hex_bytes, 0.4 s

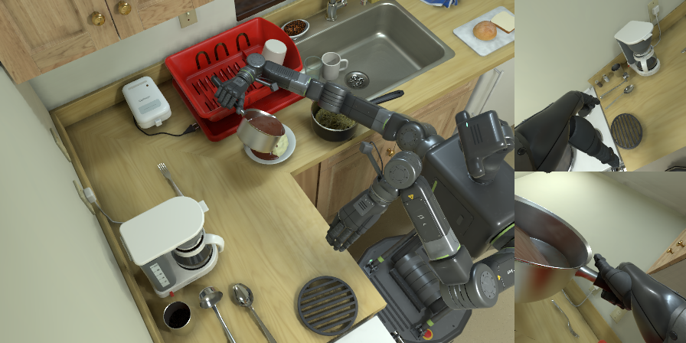R -191 1311 1045, -56 54 -63, -12 -80 -59, 0, tips 64 95 80, 22 30 65, 5 34 68, -11 35 64, -28 39 63. L 165 1110 520, 0 100 0, 86 0 50, 96, tips 15 12 123, 21 -106 124, 4 -106 125, -13 -107 122, -28 -104 102. Camera 1485, -5 85 53, 100 6 0

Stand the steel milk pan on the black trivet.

800800800800800800FFF800800800800800800800800800800800800800800800800800800800800800000800800800800800800800800800800800800800800800
